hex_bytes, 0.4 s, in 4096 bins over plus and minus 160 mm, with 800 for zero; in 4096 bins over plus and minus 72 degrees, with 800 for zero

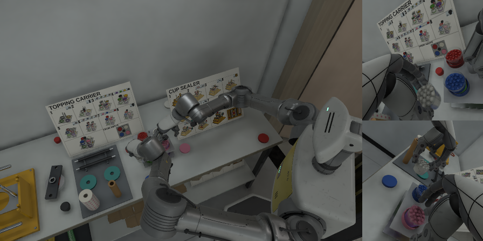R -74 1055 659, 0 100 1, -94 0 -35, 66, tips 12 8 134, 26 90 136, 7 90 135, -10 43 70. L -197 1040 556, 0 100 0, 81 0 -58, 44, tips 13 -20 134, 26 -79 135, 7 -80 135, -11 -47 60. Base. Camera 1203, -1 81 59, 100 1 0

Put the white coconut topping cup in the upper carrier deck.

86E51C7F57FC80762F5E27F8813800800800800800800800800800800BA6702633803800826B8C800800800800800800800800800800800800800800800
